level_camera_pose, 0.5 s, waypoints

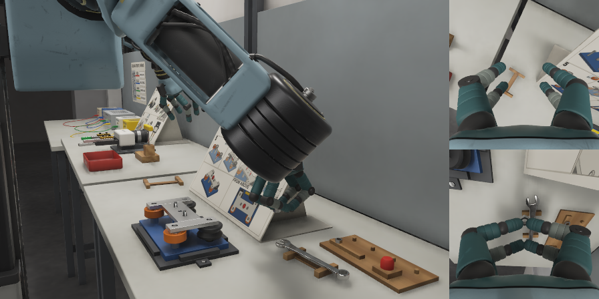R 109 267 721, 6 100 -7, 84 -2 55, 3, tips 19 -9 110, 19 10 110, -19 6 108, -19 -7 108. L -126 128 1227, 30 88 36, 77 0 -64, 56, tips 19 36 131, 19 -36 131, -19 -36 131, -19 36 131. Base. Camera 353, 0 19 98, 100 0 0
R527567430506600493584498555003t500500500i500500500m500500500r500500500 L469532557530588536577500436056t500500500i500500500m500500500r500500500 B500500500

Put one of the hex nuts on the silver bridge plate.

R498562448508600497534500594000t500502498i500495497m500498499r500502499 L468532557
